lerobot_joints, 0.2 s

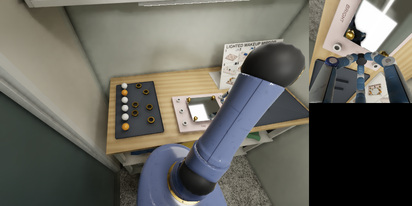R joints 41 26 -10 104 13 47 -59, 389 -336 108, 11 0 -99, 99 2 11, 20, tips 0 -16 146, 17 9 146, -16 10 146. Torso joints 531. Base. Camera 14 140 706, 59 -9 -80, -15 -99 0
{"j1.pos": 40.5, "j2.pos": 26.3, "j3.pos": -9.6, "j4.pos": 103.8, "j5.pos": 12.5, "j6.pos": 46.9, "j7.pos": -58.6, "grip.pos": 14, "thumb_x.pos": 0.0, "thumb_y.pos": -15.5, "thumb_z.pos": 145.8, "index_x.pos": 16.7, "index_y.pos": 8.9, "index_z.pos": 146.2, "middle_x.pos": -16.5, "middle_y.pos": 10.3, "middle_z.pos": 145.9, "t1.pos": 530.7, "forward.pos": 0.0, "left.pos": 0.0, "turn_left.pos": 0.0}

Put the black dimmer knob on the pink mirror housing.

{"j1.pos": 40.6, "j2.pos": 26.3, "j3.pos": -9.6, "j4.pos": 103.8, "j5.pos": 12.6, "j6.pos": 46.9, "j7.pos": -58.7, "grip.pos": 4, "thumb_x.pos": 0.0, "thumb_y.pos": -2.4, "thumb_z.pos": 139.2, "index_x.pos": -2.6, "index_y.pos": -0.3, "index_z.pos": 136.1, "middle_x.pos": 2.5, "middle_y.pos": 0.3, "middle_z.pos": 135.9, "t1.pos": 530.7, "forward.pos": 2.0, "left.pos": 31.4, "turn_left.pos": 0.0}
